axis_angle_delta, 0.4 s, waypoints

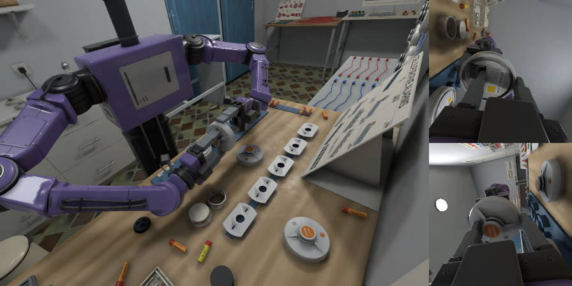R 438 -20 125, -5 99 13, -1 12 -99, 71. L 436 14 161, 5 -100 1, 0 1 100, 53. Base. Camera 770 -317 485, -59 51 -62, 72 68 -13

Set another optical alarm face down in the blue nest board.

right position: 0.0 0.0 0.1; rotation: 0.79 -0.05 -0.61 0.2; gripper: 9.0
left position: 0.0 0.0 0.0; gripper: 4.4
base: 0.0 0.0 0.0
